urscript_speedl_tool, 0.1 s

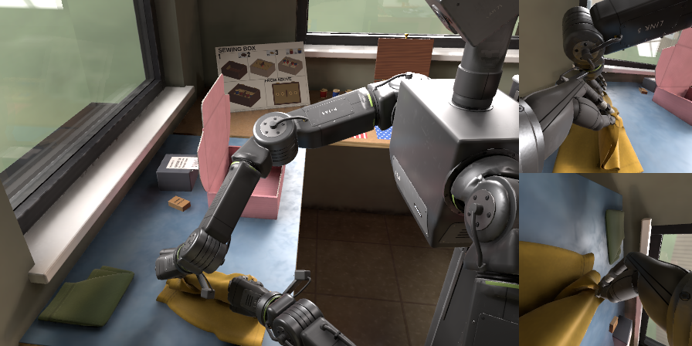R -196 694 684, 6 78 62, -99 12 -5, 1, tips 13 30 106, 15 43 106, 4 43 106, -11 38 102, -23 40 92. L -36 650 616, -4 57 82, 96 24 -12, 0, tips 12 -29 105, 17 -41 105, 5 -43 107, -11 -39 102, -23 -40 92. Base. Camera 753, -1 52 85, 100 1 0

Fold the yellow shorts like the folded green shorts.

speedl(in_tool([-0.019, -0.010, 0.008, 0.02, 0.01, 0.02]), a=5) # right
rq_move(255) # right
set_thumb([0.000, 0.000, 0.000]) # right
set_index([0.000, 0.000, 0.000]) # right
set_middle([0.000, 0.000, 0.000]) # right
set_ring([0.000, 0.000, 0.000]) # right
set_little([0.000, 0.000, 0.000]) # right
speedl(in_tool([0.028, 0.004, 0.021, 0.07, 0.04, -0.08]), a=5) # left
rq_move(255) # left
set_thumb([0.000, 0.000, 0.000]) # left
set_index([0.000, 0.000, 0.000]) # left
set_middle([0.000, 0.000, 0.000]) # left
set_ring([0.000, 0.000, 0.000]) # left
set_little([0.000, 0.000, 0.000]) # left
set_base([0.000, 0.000, 0.00])
